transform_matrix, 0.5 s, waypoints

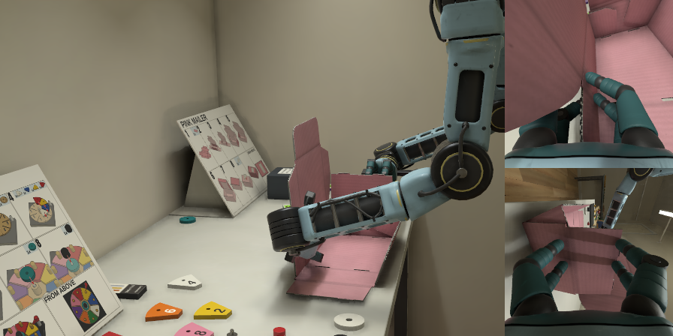R 316 -143 909, -11 98 -17, -2 17 99, 70, tips 19 -42 131, 19 45 131, -19 44 131, -19 -42 131. L 405 105 848, 22 -88 -42, -96 -11 -27, 0, tips 19 2 128, 19 -11 130, -19 0 129, -19 14 130. Base. Camera -57 1260 1263, 44 -88 -20, -90 -44 -4
right matrix: -0.993 -0.016 -0.113 0.316 -0.115 0.171 0.979 -0.143 0.003 0.985 -0.172 0.909; gripper: 0.070; thumb: 0.019 -0.042 0.131; index: 0.019 0.045 0.131; middle: -0.019 0.044 0.131; ring: -0.019 -0.042 0.131
left matrix: -0.190 -0.956 0.222 0.405 -0.459 -0.113 -0.881 0.105 0.868 -0.270 -0.418 0.848; gripper: 0.000; thumb: 0.019 0.002 0.128; index: 0.019 -0.011 0.130; middle: -0.019 0.000 0.129; ring: -0.019 0.014 0.130
base: 0.000 0.000 0.000

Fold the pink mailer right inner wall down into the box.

right matrix: -0.987 0.113 -0.116 0.299 -0.066 0.372 0.926 -0.140 0.147 0.922 -0.359 0.896; gripper: 0.071; thumb: 0.019 -0.044 0.131; index: 0.019 0.043 0.131; ring: -0.019 -0.045 0.131
left matrix: -0.194 -0.955 0.224 0.405 -0.464 -0.112 -0.879 0.104 0.865 -0.274 -0.421 0.845; thumb: 0.017 -0.013 0.119; index: 0.020 0.025 0.104; middle: -0.018 0.030 0.105; ring: -0.018 -0.022 0.105
